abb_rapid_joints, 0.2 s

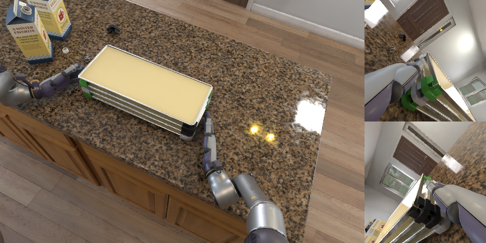R joints 10 42 99 115 48 -63, 624 -84 981, 24 97 -3, 96 -24 -14, 34, tips 61 114 82, 33 159 105, 6 171 110, -22 160 106. L joints 29 55 43 70 75 -11, 659 333 981, 3 -100 -3, -99 -4 15, 34, tips 61 -114 82, 33 -159 106, 6 -170 111, -22 -160 106. Camera 188 -155 1743, 52 11 -85, 32 -94 8
T_ROB_R: MoveAbsJ [9.9,41.5,99.0,114.9,48.3,-63.4], vmax, fine, tool0;
T_ROB_R: g_MoveTo 34.0;
T_ROB_R: Set_thumb [61.2,114.5,81.7];
T_ROB_R: Set_index [33.5,158.8,105.2];
T_ROB_R: Set_middle [5.5,171.2,109.6];
T_ROB_R: Set_ring [-22.2,160.4,106.2];
T_ROB_L: MoveAbsJ [29.3,54.8,43.5,69.7,75.2,-10.8], vmax, fine, tool0;
T_ROB_L: g_MoveTo 34.0;
T_ROB_L: Set_thumb [60.9,-114.1,81.8];
T_ROB_L: Set_index [33.5,-158.8,105.6];
T_ROB_L: Set_middle [5.5,-170.2,110.9];
T_ROB_L: Set_ring [-22.2,-160.4,106.1];

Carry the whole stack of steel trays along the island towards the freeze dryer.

T_ROB_R: MoveAbsJ [9.4,42.5,99.0,115.5,48.7,-64.4], vmax, fine, tool0;
T_ROB_R: g_MoveTo 33.7;
T_ROB_R: Set_thumb [60.9,114.8,81.9];
T_ROB_R: Set_index [33.1,158.8,105.1];
T_ROB_R: Set_middle [5.5,171.0,110.1];
T_ROB_R: Set_ring [-22.2,160.9,105.6];
T_ROB_L: MoveAbsJ [29.0,54.4,45.9,70.1,74.3,-12.6], vmax, fine, tool0;
T_ROB_L: Set_thumb [60.8,-114.1,81.8];
T_ROB_L: Set_index [33.8,-158.6,105.8];
T_ROB_L: Set_middle [5.5,-169.7,111.1];
T_ROB_L: Set_ring [-22.7,-160.8,105.8];
